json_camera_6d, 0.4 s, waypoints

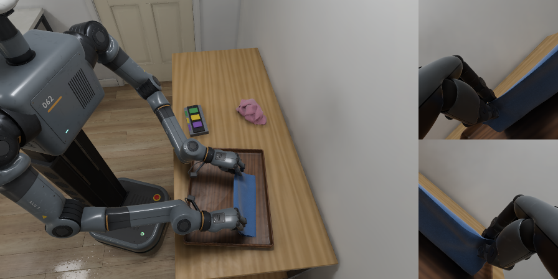R 108 296 857, 56 51 66, 83 -41 -39, 0, tips 17 35 123, 24 49 125, 6 46 124, -14 42 56. L 119 133 972, 56 51 66, -81 17 56, 0, tips 16 -36 125, 24 -51 125, 6 -49 125, -14 -43 57. Base. Camera 953, -1 -59 -81
{"right": {"position": [0.108, 0.296, 0.857], "rotation": [-0.072, -0.758, 0.648, 0.825, -0.410, -0.388], "gripper": 0.000, "thumb": [0.017, 0.035, 0.123], "index": [0.024, 0.049, 0.125], "middle": [0.006, 0.046, 0.124], "ring": [-0.014, 0.042, 0.056]}, "left": {"position": [0.119, 0.133, 0.972], "rotation": [-0.169, 0.845, -0.508, -0.811, 0.174, 0.558], "gripper": 0.000, "thumb": [0.016, -0.036, 0.125], "index": [0.024, -0.051, 0.125], "middle": [0.006, -0.049, 0.125], "ring": [-0.014, -0.043, 0.057]}, "base": [0.000, 0.000, 0.000]}

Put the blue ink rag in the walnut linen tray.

{"right": {"position": [0.091, 0.309, 0.875], "rotation": [-0.069, -0.757, 0.650, 0.797, -0.433, -0.420], "gripper": 0.000, "thumb": [0.021, 0.066, 0.109], "index": [0.023, 0.032, 0.116], "middle": [0.006, 0.034, 0.115], "ring": [-0.013, 0.042, 0.057]}, "left": {"position": [0.102, 0.145, 0.993], "rotation": [-0.165, 0.849, -0.502, -0.783, 0.196, 0.590], "gripper": 0.000, "thumb": [0.021, -0.072, 0.108], "index": [0.022, -0.031, 0.116], "middle": [0.006, -0.034, 0.116], "ring": [-0.013, -0.043, 0.057]}, "base": [0.000, 0.000, 0.000]}
